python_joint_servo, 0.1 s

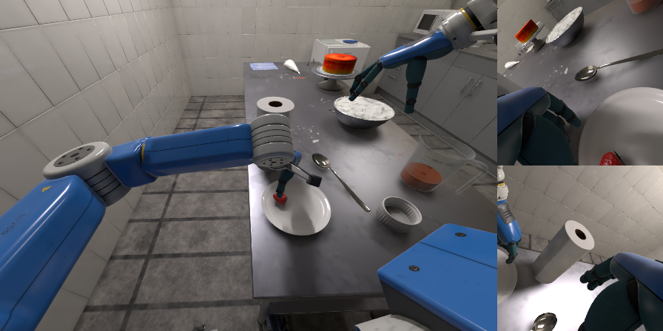R joints 51 108 -28 97 128 -76 -25, 476 -403 1124, 0 0 -100, 77 64 0, 96, tips 15 -12 123, 21 106 124, 4 106 125. L joints 82 18 -63 107 54 -83 61, 439 -186 931, 0 0 -100, -76 65 0, 48, tips 15 -4 125, 15 -90 125, 6 -44 74. Torso joints 506. Base. Camera 134 -20 1302, 72 -15 -68, -20 -98 0
right.servo_j([0.889, 1.893, -0.485, 1.701, 2.230, -1.328, -0.440])
right.gripper.move(0.096)
right.move_thumb(0.015, -0.012, 0.123)
right.move_index(0.021, 0.106, 0.124)
right.move_middle(0.004, 0.106, 0.125)
left.servo_j([1.436, 0.321, -1.103, 1.876, 0.935, -1.445, 1.069])
left.gripper.move(0.048)
left.move_thumb(0.015, -0.004, 0.125)
left.move_index(0.015, -0.090, 0.125)
left.move_middle(0.006, -0.044, 0.074)
torso.move(0.506)
base.move(0.000, 0.000, 0.000)

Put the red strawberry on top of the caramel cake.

right.servo_j([0.900, 1.883, -0.479, 1.692, 2.221, -1.345, -0.432])
left.servo_j([1.420, 0.324, -1.148, 1.874, 0.907, -1.407, 1.083])
left.gripper.move(0.043)
left.move_thumb(0.015, -0.005, 0.125)
left.move_index(0.015, -0.086, 0.125)
torso.move(0.502)
